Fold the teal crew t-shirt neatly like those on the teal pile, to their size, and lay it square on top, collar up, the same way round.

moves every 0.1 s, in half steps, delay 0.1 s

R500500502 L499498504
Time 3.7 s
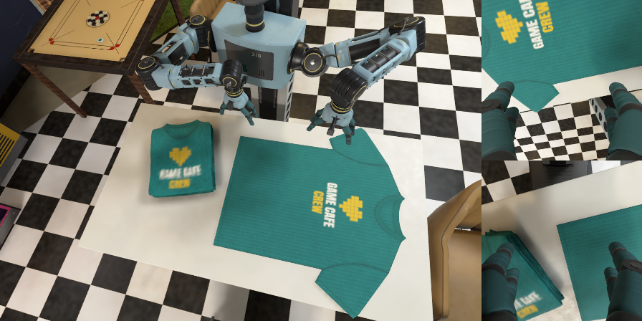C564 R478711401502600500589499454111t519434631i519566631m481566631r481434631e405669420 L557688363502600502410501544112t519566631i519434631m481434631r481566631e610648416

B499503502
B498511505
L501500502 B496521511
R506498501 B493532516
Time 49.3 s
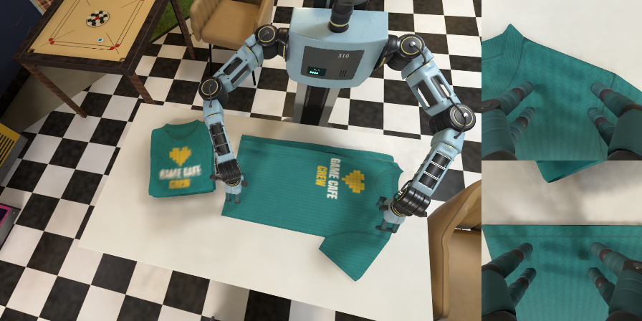C564 R470755337499600502524498597069t518457631i519543631m481543631r481457631e457690411 L609754305498600502478501403070t518543631i519457631m481457631r481543631e652692368

R500518502 L500520502
R500514502 L500516502
R501510502 L500512502
hold
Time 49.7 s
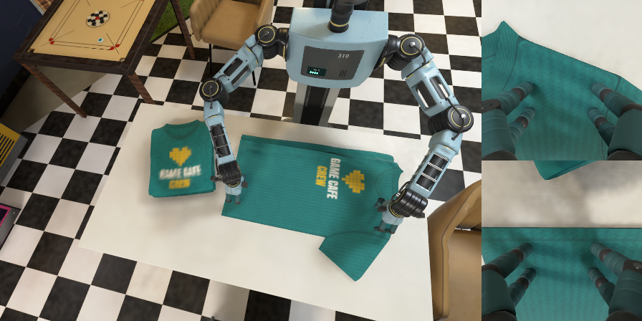C564 R470758337500600502524498597069t518457631i519543631m481543631r481457631e457691410 L609757305498600502478501403070t518543631i519457631m481457631r481543631e652693368

hold
hold
R501504506t500506500i500494500m500495500r500505500 L501504506t500495500i500505500m500506500r500495500
R502504509 L502504511
R503504513m500494500r500506500 L503504513t500495500i500505500r500495500
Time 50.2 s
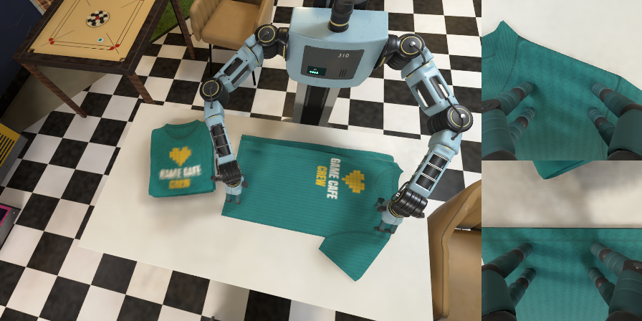C564 R470758337499600501524499597066t518459631i519541631m481542631r481458631e457691411 L609757306498600502478501403067t518542631i519458631m481458631r481542631e652693368

R503504515t500505500i500494500m500495500r500505500 L505504515t500495500i500505500m500505500r500495500
R503504515t500505500i500495500m500495500r500505500 L505504515t500495500i500505500m500505500r500495500
R503504515t500505500i500495500m500495500r500505500 L504504517t500495500i500505500m500505500r500495500
R503504515t500505500i500495500m500495500r500505500 L504504517t500495500i500505500m500505500r500495500
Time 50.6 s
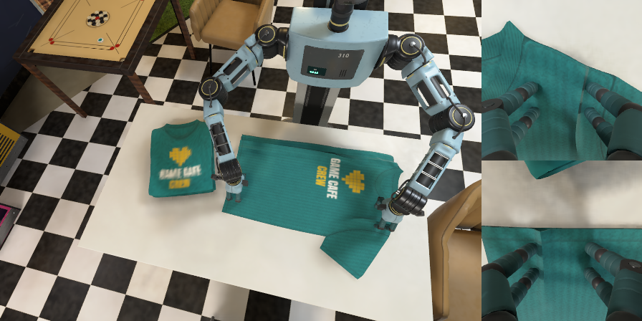C564 R471758338499600501524499597054t518464631i519535630m481536631r481463631e456691412 L610757307498600502478501403056t518536631i519465631m481465631r481537631e654693369

R502504517t500505500i500495500m500495500r500505500 L505504515t500495500i500505500m500505500r500495500
R502504517t500505500i500496500m500495500r500505500 L505504515t500495500i500505500m500505500r500495500
R503504515t500505501i500496501m500495501r500501501 L503504513t500495500i500504500m500504500r500495500
R503504513i500496501m500496501 L504504511t500495500i500504500m500504500r500495500
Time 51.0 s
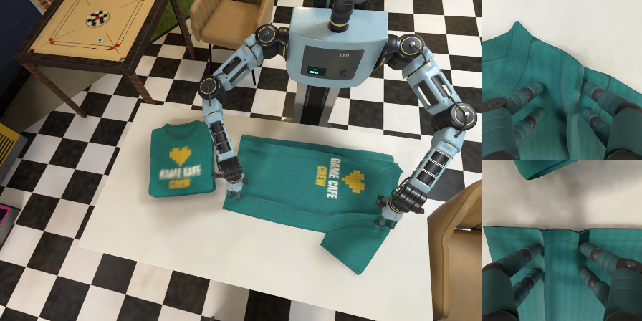C564 R471758340499600501524499597043t518469631i519529630m481529630r481467631e454691414 L610757309498600501478501403044t518531631i519471630m481471630r481533631e656693370

Rt500505500i500496500m500496500r500498500 Lt500495500i500504501m500504501r500495500
Rt500505500i500496500m500495500r500499500 Lt500495500i500504501m500504501r500501500
Rt500506500i500495500m500495500 Lt500495500i500504501m500504501r500501500
Rt500505500 Lt500495500i500504500m500504500
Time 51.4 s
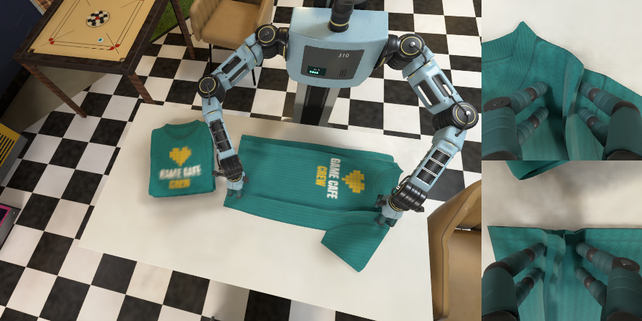C564 R472758342499600501524499597035t518473631i519524631m481524631r481465631e454691414 L610756310498600502478501403034t518526631i519476631m481475631r481530631e656693370

Rt500505500i500496500m500496500 Lt500495500i500505500m500505500
Rt500506500i500496500m500496500 L500506500t500495500i500505500m500505500
Ri500496500m500496500 Lt500495500i500505500m500505500
Rt500506500i500496500m500496500 Lt500495500i500505500m500505500
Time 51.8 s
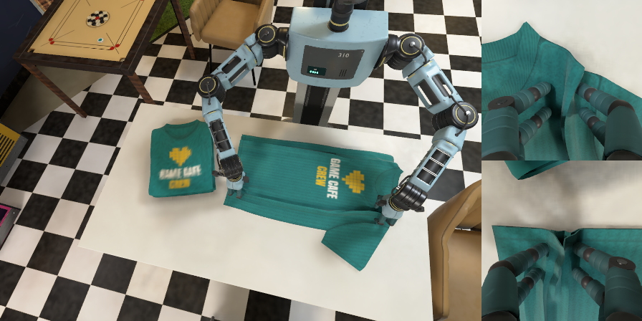C564 R472758342499600501524499597025t518478631i519520631m481520631r481466631e454691414 L611756310498600502478501403025t518521631i519480631m481480631r481531631e656693370

Rt500506500i500496500m500496500 Lt500495500i500505500m500505500
Rt500506500i500496500m500496500 Lt500495500m500505500
Rt500506500i500496500m500496500 Lt500495500i500504500m500505500
Rt500506500i500496500m500501500 Lt500495500i500504500m500504500
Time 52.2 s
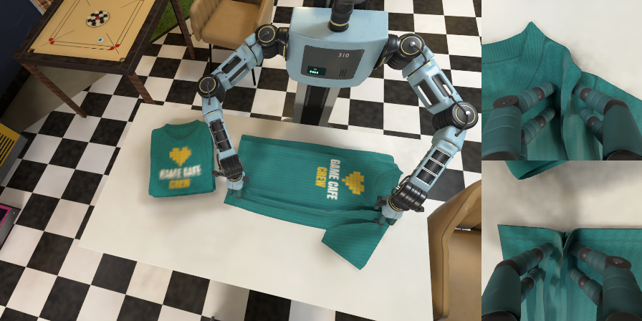C564 R472758342499600501524499597015t518484631i519516631m481516631r481466631e454691414 L610756310498600502478501403016t518516631i519484631m481485631r481531631e656693370

Rt501506500i500496500 Lt500495500i500504500m500504500
Rt501506500i500496500 Lt500495500i500504500m500504500
Rt501502499i500499500m500499500r500502500 Lt500495500i500504500m500504500
Rt500509496i500487495m500486496r500515498 Lt500495500i500504500m500504500
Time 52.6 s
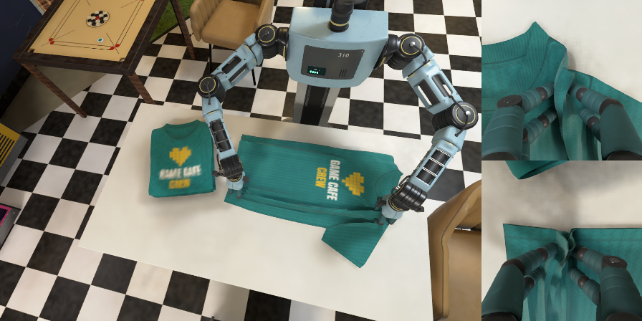C564 R472757342499600501524499597007t519489632i519513631m481517631r481466631e454691414 L610756310498600502477501403007t518511631i519488631m481489631r481531631e656693370

Rt500517490i500475486m500472487r500530491 Lt500499500i500499500m500505500
Rt500525485i500465476m500464477r500540483 Li500499500
Rt500524486i500466477m500472481 Lm500505500
Rm500476483r500526487 Lm500505500
